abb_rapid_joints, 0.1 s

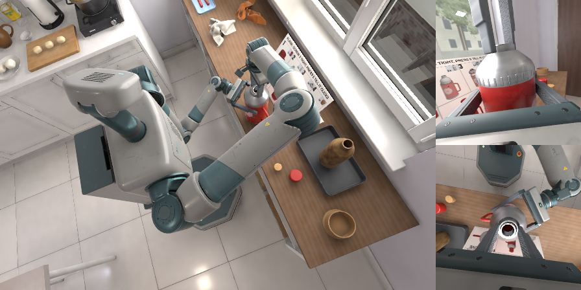R joints 105 -10 -110 85 -73 70 87, 517 184 263, 0 0 -100, -3 100 0, 52. L joints -3 -7 28 113 -98 81 -74, 533 164 166, 63 -77 0, -77 -63 0, 118. Torso joints 797. Base. Camera 268 -337 1174, -2 35 -94, 92 -35 -15
T_ROB_R: MoveAbsJ [105.0,-9.6,-109.7,85.2,-72.7,69.6,87.5], vmax, fine, tool0;
T_ROB_R: g_MoveTo 52.4;
T_ROB_L: MoveAbsJ [-2.8,-7.5,28.1,112.7,-98.1,81.2,-73.5], vmax, fine, tool0;
T_ROB_L: g_MoveTo 118.2;
Set_torso [796.9];
Set_base [0.0,0.0,0.0];

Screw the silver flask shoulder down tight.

T_ROB_R: MoveAbsJ [105.4,-9.9,-110.2,85.2,-72.1,69.2,93.2], vmax, fine, tool0;
T_ROB_R: g_MoveTo 42.9;
T_ROB_L: MoveAbsJ [-2.9,-7.7,28.2,112.8,-98.2,81.0,-73.6], vmax, fine, tool0;
T_ROB_L: g_MoveTo 108.0;
Set_base [0.0,-0.1,0.0];
